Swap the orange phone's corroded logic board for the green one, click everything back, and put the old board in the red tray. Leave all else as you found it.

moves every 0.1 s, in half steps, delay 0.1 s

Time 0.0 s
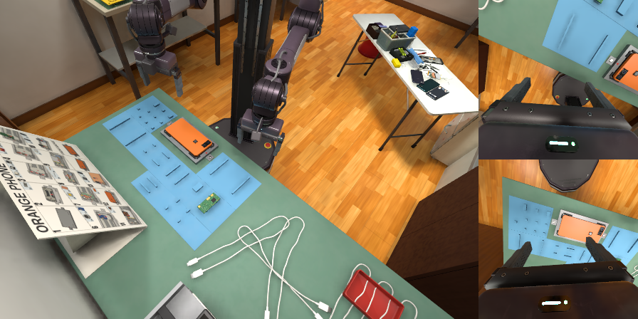C556 R448635406500600500593500463110e466598491 L525655366500600500407500538110e560599450

R501498503 L499498502
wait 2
R499500502
hold
Le491498490
Le488498487
Le488498482
Le484498474
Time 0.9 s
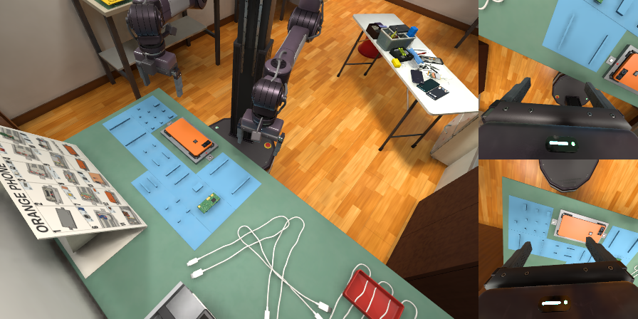C556 R448635406500600500593500463110e466598491 L525655366500600500407500537110e560599450

Le482496469
Le479494460
Le479494451
Le476492441
Le478490442
Le485490447
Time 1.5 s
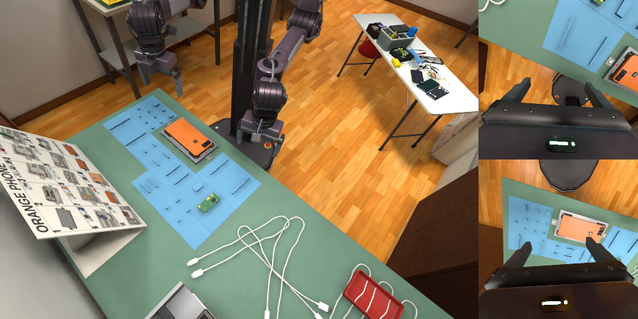C556 R448635406500600500593500463110e466598491 L525656365499600501407499538110e559598446

R499494502497500503500 L503496510496500500500e502500507
R501482503487500512500 L503488503487500510500e504508571
R502468505477500521500 L504478506477500521500e494506603
R500446506473500524500 L502460507471500525500e521502551
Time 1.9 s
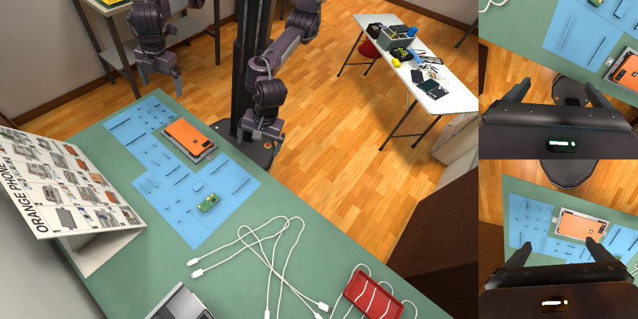C556 R448634405496600496593502462110e464599494 L525655365496600497407498538110e558599450

R499430504473500526500 L500446504471500525500e572500475
R499420497473500524500 L500424506468500532500e643490443
R500422496477500521500 L503406525467502541500e640488467
R503440499484500513500 L508408550481506538500e600490481
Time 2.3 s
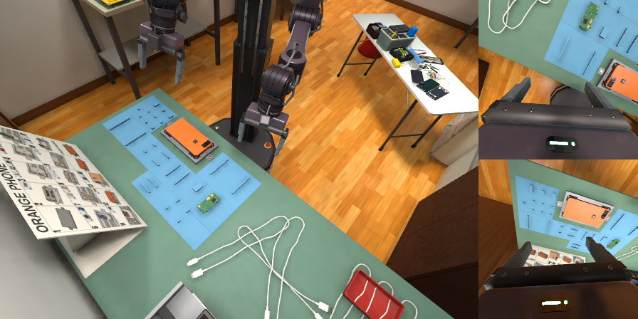C556 R448619406477594476591512461110e448598501 L525648360488597477407497537110e564599456

R505460504 L511424565e543494485
R502470507 L509440547503504514500e516496470
R499472504 L500460511e541490445
R496474499 L495466496e598466416
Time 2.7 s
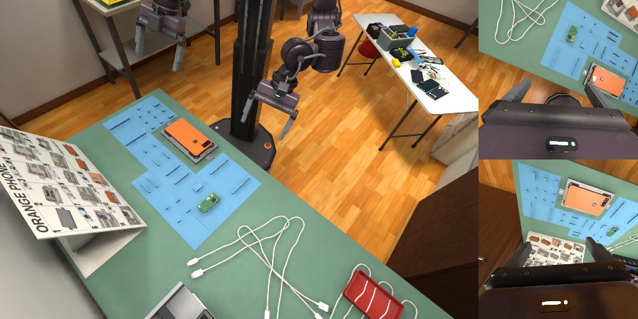C556 R449609406471591469590515460110e444597500 L526633366472591468409486540110e576598452

R499474497 L499456497502500501500e627436395
R502474501 L501440503e623410385
R503476503 L502430505e599394386
R500486506 L502424507e573388398
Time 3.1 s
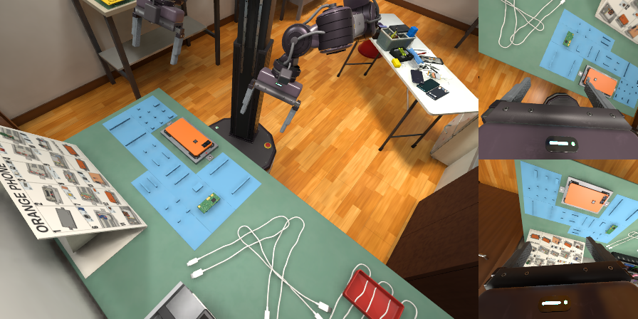C556 R448603405472591469590515460110e447598497 L525623365471590468409485540110e599585431

L500424506e551392415
L500430506e534406436
L500444504e519426456
L501460503e510452474
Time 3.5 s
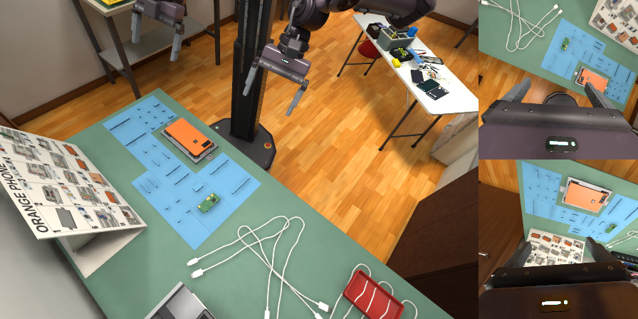C556 R448602406472591469590515460110e448598497 L525607366471591469409485540110e611562413

L499476502e504472484
L499488504e499486491
hold
hold
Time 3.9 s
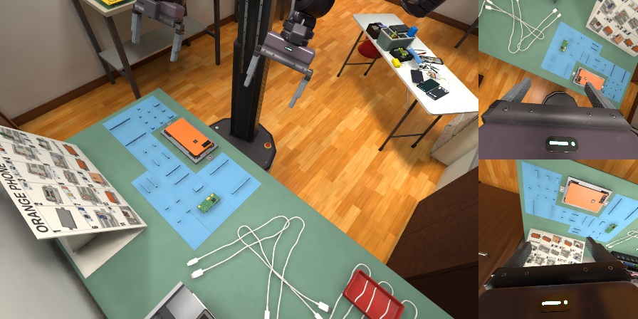C556 R448602405471591469590515460110e448598497 L526602366471591469409485540110e613554409

hold
hold
R499498504 L499498504
R498498506 L498498506
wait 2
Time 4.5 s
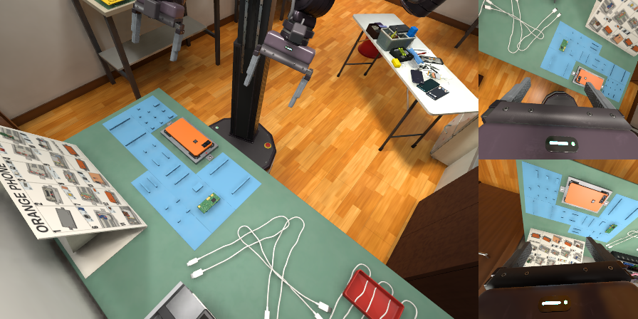C556 R448601406471591469590515460110e448598497 L526601366471591469410485540110e613554409

hold
B500501499
B502505497
B506513492
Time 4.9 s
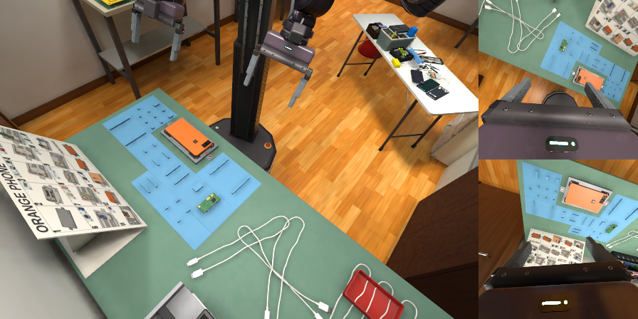C556 R448601406471591469590515460110e448598497 L525601366471591469410485540110e613554409

L502498501 B509522486
B512530481
B515536478
B518542474
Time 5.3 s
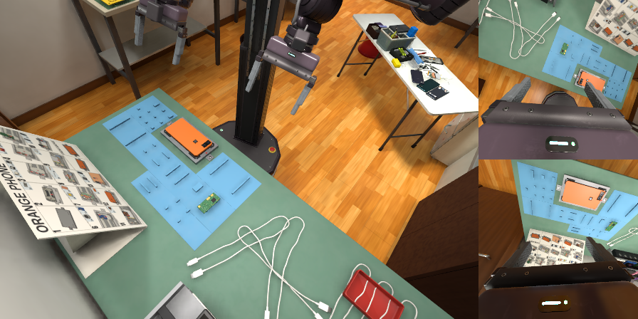C556 R452602401470591471588514455110e455598493 L527601358470591470412485544110e616554398

B521547470
B523551467
B523553466
B524555465
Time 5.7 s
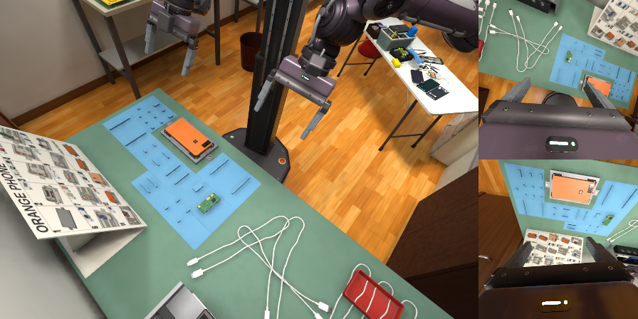C556 R460601390467591474584515447110e471598482 L531601340467591474416485552110e623554373

B525556464
B524555465
B523552467
B521549469
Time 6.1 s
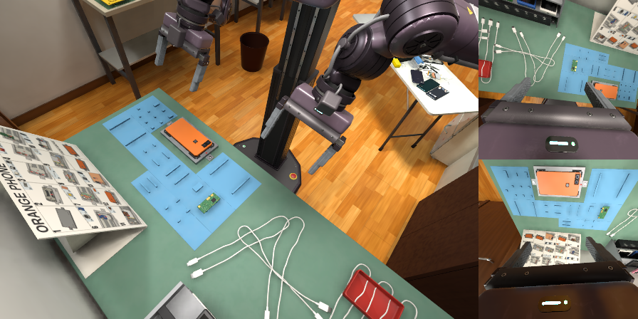C556 R468601377465591478577515439110e488598468 L533601319464591477422484561110e627554343

B519545471
B517540474
B515534478
B512527483
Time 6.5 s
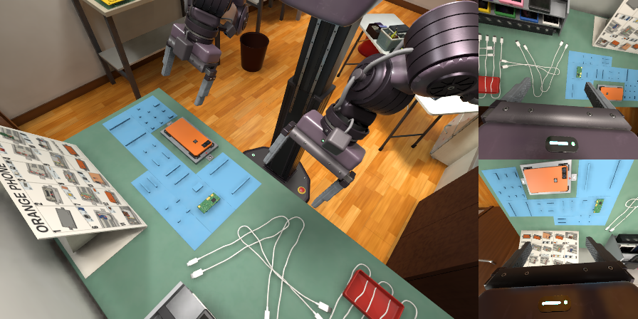C556 R472601367463591481572515432110e502598455 L532601304462591481428485568110e628554317

B508520488
B504512492
hold
hold
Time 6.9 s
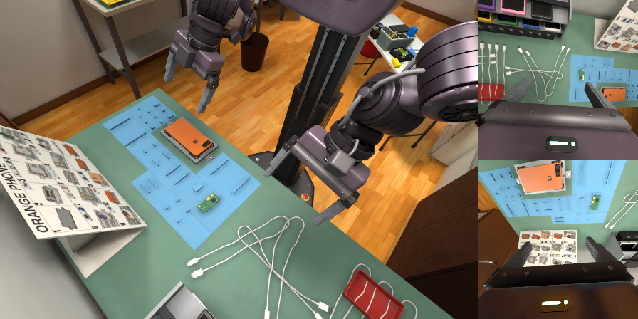C556 R474601362462591482569515430110e507598448 L532601297462591482430484570110e628554306

hold
hold
hold
hold
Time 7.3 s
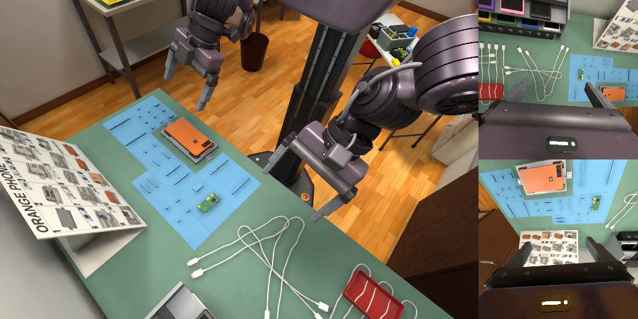C556 R474601364462591482570515430110e507598448 L531601298462591482430485570110e628554306

hold
hold
hold
hold
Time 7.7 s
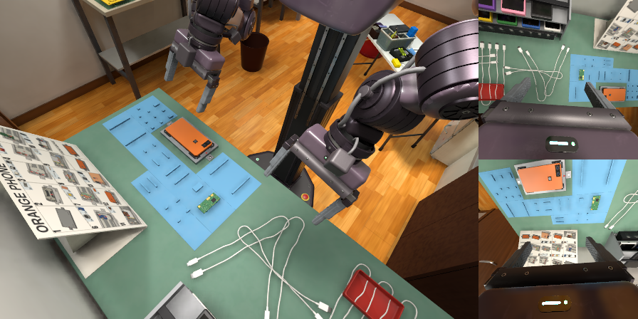C556 R474601363462591482570515430110e507598448 L532601298462591482430485570110e629554306

L499500502
R499506502e500508496 L502506501e498508499
R502518501e500518496 L501516503e498520499
R501528503e500530496 L500526504e496532499
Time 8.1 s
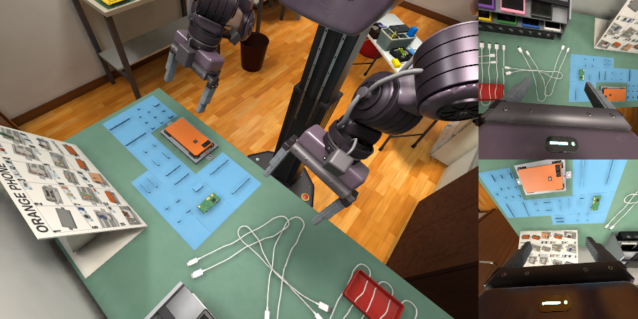C556 R474603363462591482570515430110e507599448 L532603298462591482430485570110e629555306

R500536504e499538497 L500536504e496540499
R499544504e497542501 L500544504e497544501
R499550502e497540503 L499550502e499546502
R501548503e497540503 L499548502e499544502
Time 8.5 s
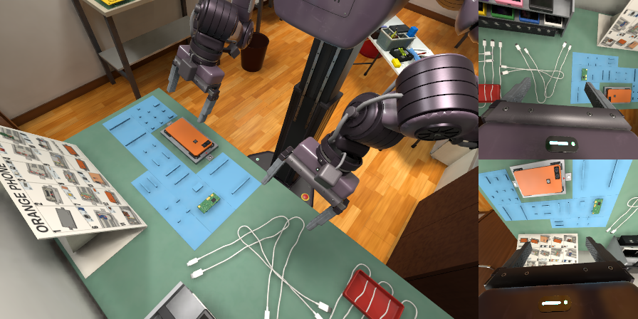C556 R474612363462591482570515430110e507607448 L532612298462591482430485570110e629563306

R501542503e498540499 L501542503e498542499
R500538504e501540498 L501536503e498542499
R499536504e501540496 L500534504e496542499
R499538504e500540496 L500536504e496542499
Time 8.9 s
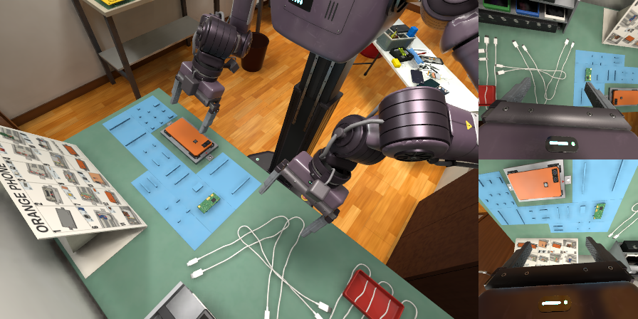C556 R474622363462591482570515430110e507616449 L532622298462591482430485570110e629572306

R499540502e499540497 L499540504e496542499
R501538503e500540496 L499538502e496542499
R501538503e500540496 L499536502e496542499
R501538503e499540497 L501538503e498542499
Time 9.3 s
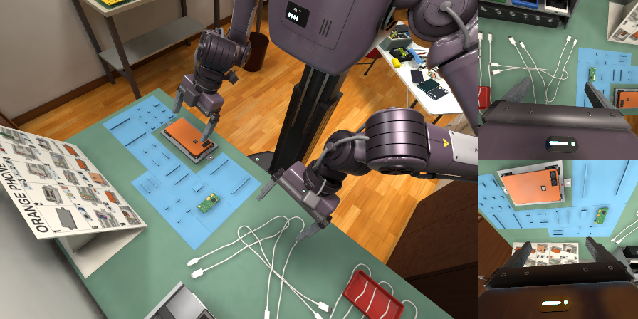C556 R474631363462591482570515430110e507625449 L531630298462591482430485570110e629581306

R499538504e499540497 L500538504e498542499
R499540504e501540498 L501540503e498542499
R501538503e501540496 L501538503e496542499
R501540503e500540496 L501538503e496542499
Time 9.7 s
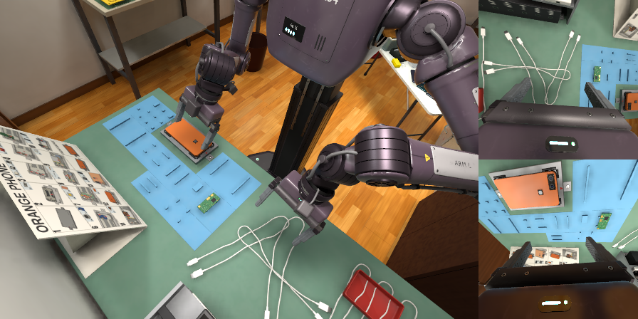C556 R474640363462591482570515430110e507634449 L532640298462591482430485570110e629590306

R499538502e500540496 L499536504e496542499
R499538504e499540497 L499538502e496542499
R500534504e500542494 L501534503e496540499
R501526503e504540489 L501524503e493538495
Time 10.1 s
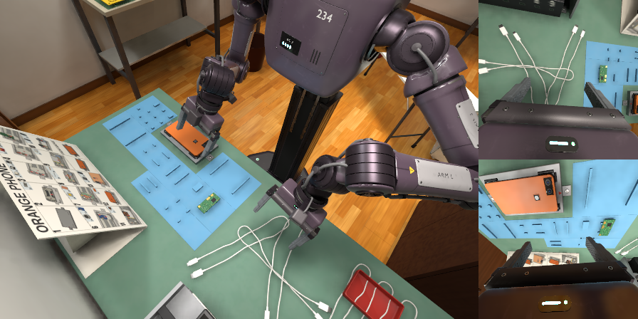C556 R474648363462591482570515430110e507643449 L532648298462591482430485570110e629599306

R499512502e502524490 L499512502e494524498
hold
hold
L500500504
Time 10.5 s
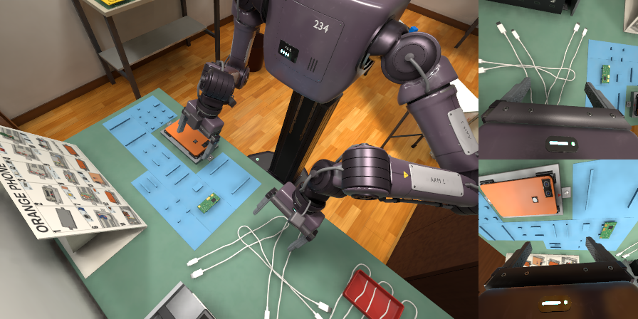C556 R474651363462591482570515430110e507648448 L531651298462590482430485570110e629604306

R501502503
hold
hold
R501496498497498501500
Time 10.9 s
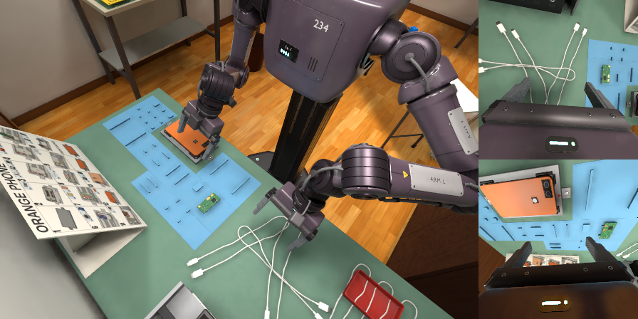C556 R474651363462591482570515430110e507648448 L532651298462591482430485570110e629604306

R500490489496496505500
R500482478493494506500
R502476468490490509500
R506468457485486511500
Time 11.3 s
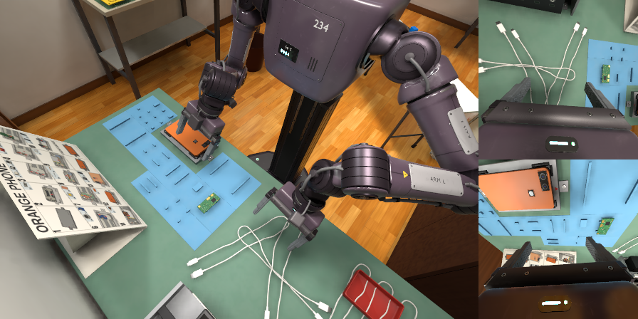C556 R474648359460589477572515432110e505648447 L532651298462591482430485570110e629604306

R508462452483484515500
R513454445483480517500
R517450440480476518500
R522448438477472519500
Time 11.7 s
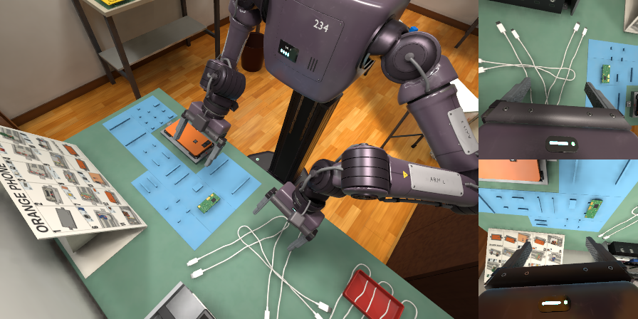C556 R476639347454579460579516440110e496646442 L532651298462591482430485570110e629604306

R531446437479470522500
R537446439480468522500
R542450443481466521500
R548458450483464521500
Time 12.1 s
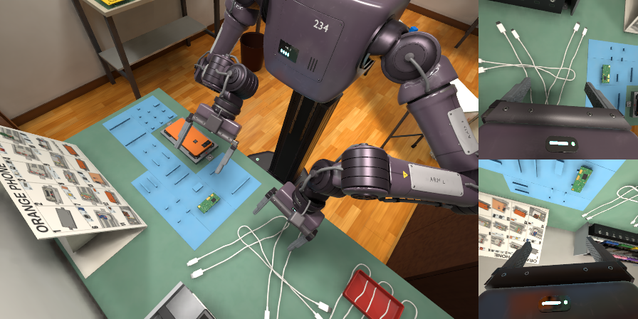C556 R484628333454564438588522457110e483640436 L532651298462591482430485570110e629604306

R548468459487462523500
R545478468491462522500
R542490476496462522500
R536504484502462522500e439432485
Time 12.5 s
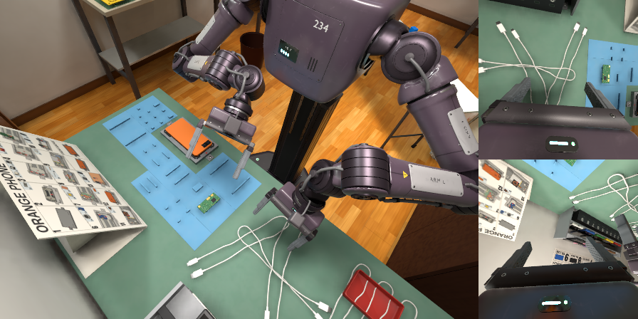C556 R494622323464551422591535480110e467628431 L532651298462591482430485570110e629604306

R531520493508460523500e444428489
R526536506517456522500e446422496
R518552520525456523500e451416500
R508564535532456523500e455414506
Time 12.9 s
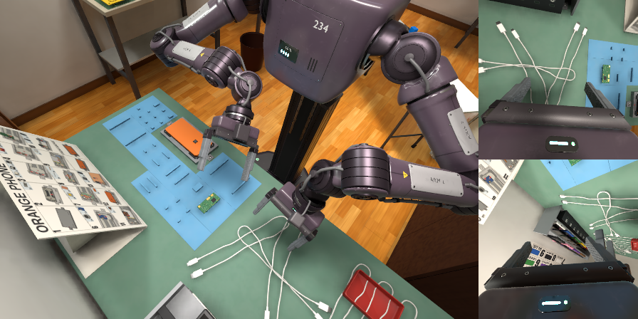C556 R500628322480553418585551513110e454612429 L532651298462591482430485570110e629604306

R491570550537460521500e461416512
R472570564540466518500e469418518
R456566573541472516500e473418524
R446558582542478512500e478422528
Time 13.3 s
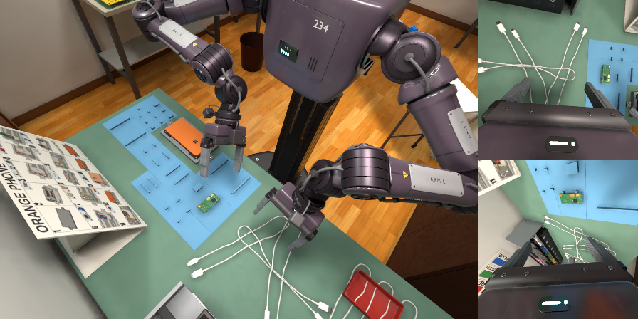C556 R497643334492573432567554550110e445593431 L532651298462591482430485570110e629604306

R439548590544486509500e485426526
R435538593543492506500e492434527
R437528593540496503500e496438531
R442518593539500500500e499444530 L501498503
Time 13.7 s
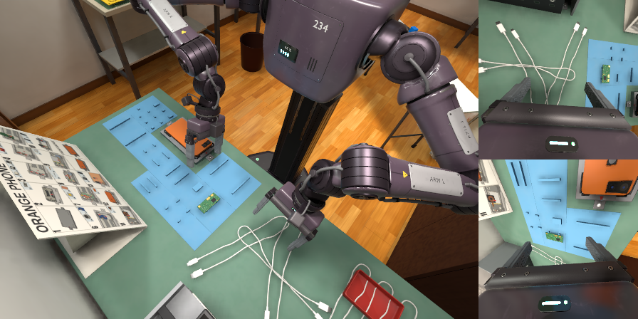C556 R483654353493590457558538572110e442577438 L531651298462591482430485570110e629604306

R448510589535504499500e500456526
R454504583531506497500e502460527
R463500578527508496500e504466523
R470496570524508494500e506470524
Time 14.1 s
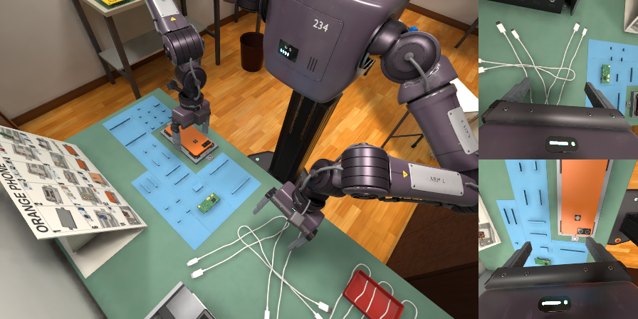C556 R472656373494598482561518577110e442566446 L531651298462591482430485570110e629604306

R476492560520508493500e505474519
R485492550517506494500e504484512
R489492539512506496500e505482510
R492496531510506497500
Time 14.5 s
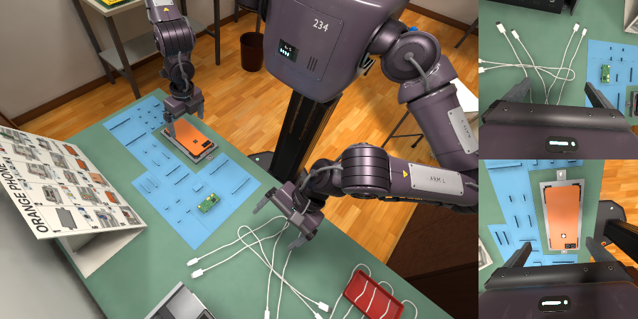C556 R467654385499600496566504575110e443560452 L531651298462591482430485570110e629604306

R496496520505504498500
R500498511
R500498504503500499500
hold
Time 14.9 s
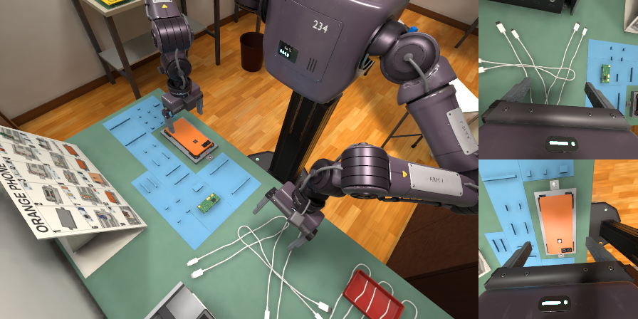C556 R466654389500600500568500573110e444559454 L531651298462591482430485570110e629604306

hold
hold
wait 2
R502500501
hold
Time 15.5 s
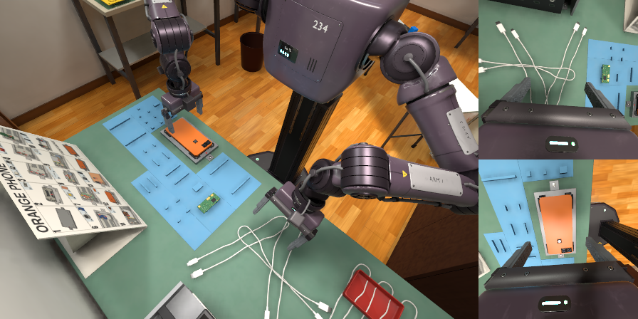C556 R466654389500600500568499573110e443559454 L531651298462591482430485570110e629604306

R502498501
hold
hold
R498506506499500502487
R496514511497498501500
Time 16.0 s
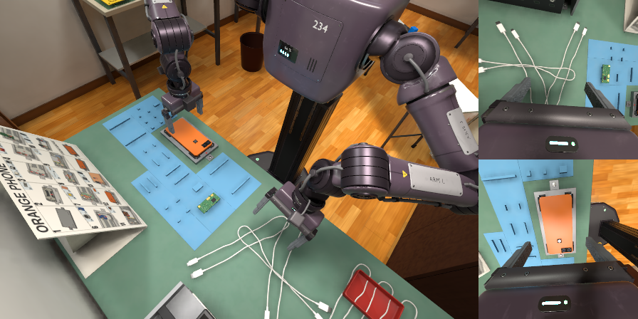C556 R466654388500600500568500573110e443559453 L531651298462591482430485570110e629604306

R496526509
R500540504500500500500
R502554501e494514476
R500560500
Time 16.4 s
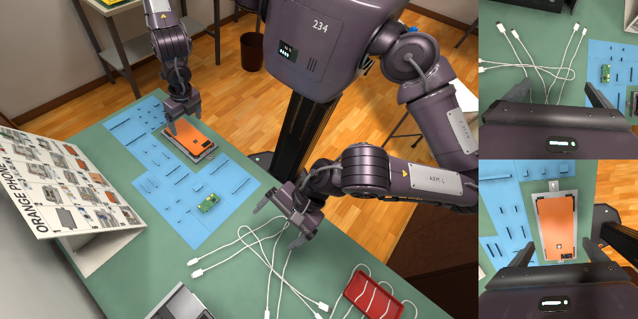C556 R466661390500600500567500574097e443562454 L531651298462591482430485570110e629604306

R499554502
R503544503
R503530503e497528497
R501518503e498524499
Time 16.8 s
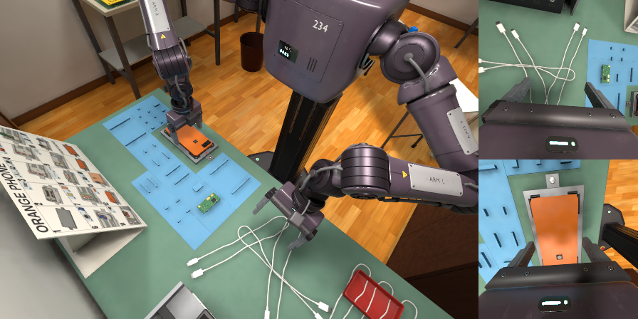C556 R466673390500600500567500574097e442566450 L531651298462591482430485570110e629604306

Re499512502
hold
hold
R500498500500500500492
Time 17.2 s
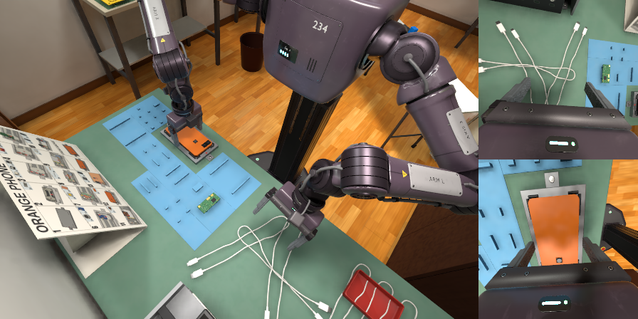C556 R465674390500600500568500574097e442570450 L531651298462591482430485570110e629604306

hold
hold
hold
hold
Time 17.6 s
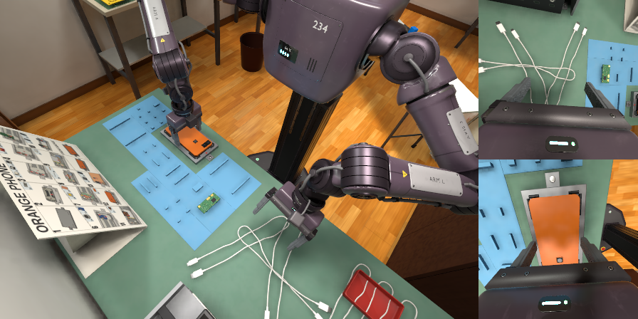C556 R465674390500600500567500574089e442570450 L531651298462591482430485570110e629604306

hold
R502500501
R501500503500500500483
R501500503
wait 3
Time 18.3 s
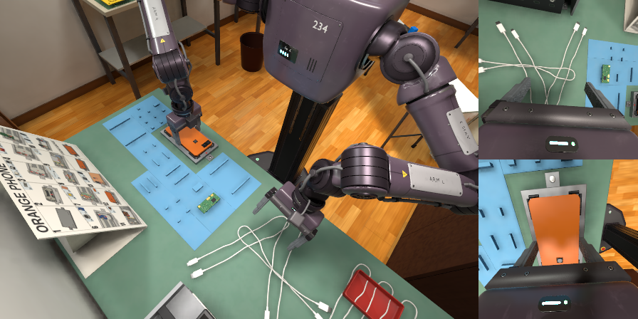C556 R465674390500600500568500574081e442570450 L531651298462591482430485570110e629604306

R501496503
R501494503
R501488503
R502484501
R502478501
R501480503
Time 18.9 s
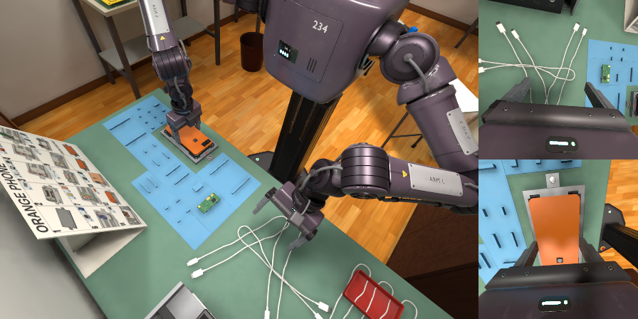C556 R465672390500600500567500574081e442569451 L531651298462591482430485570110e629604306

R501486503
hold
hold
hold
R484494502
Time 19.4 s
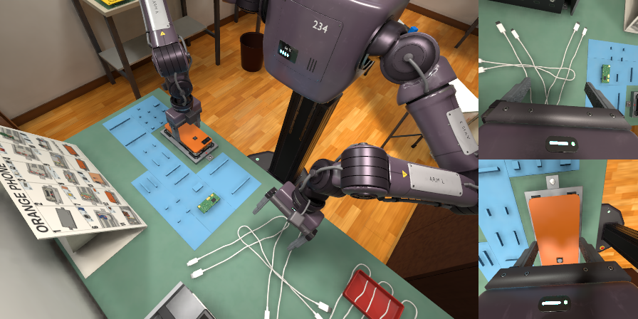C556 R465670390500600500568500574081e442568452 L531651298462591482430485570110e629604306

R464490505
R436492509
R416496512
R404498514e503494519
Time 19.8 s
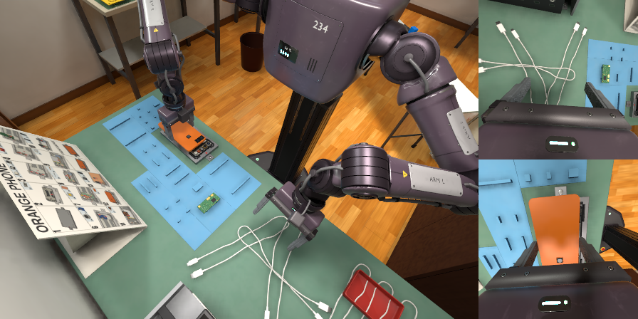C556 R457669390500600500567500574081e443568456 L532651298462591482430485570110e629604306

R402500513499500502500
R402500513
R404500514
R402498513
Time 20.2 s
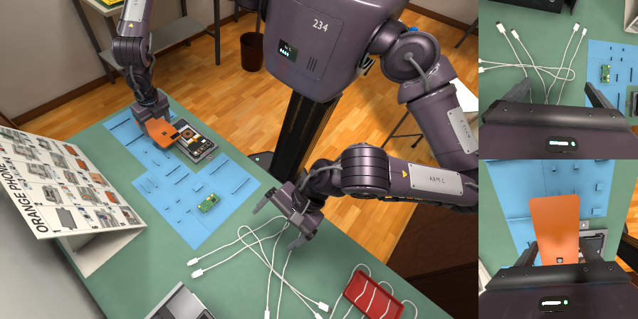C556 R436669393500600500567500574081e443567460 L531651298462591482430485570110e629604306

R405502512
R414514511
R428524508e494504465
R455522506
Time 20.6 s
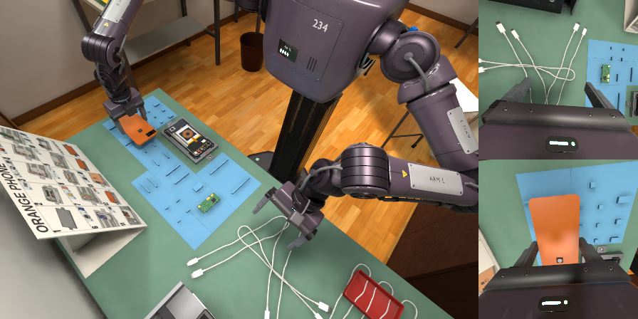C556 R414670396500600500567500574081e443568457 L531651298462591482430485570110e629604306

R481514503
R497508503
hold
hold
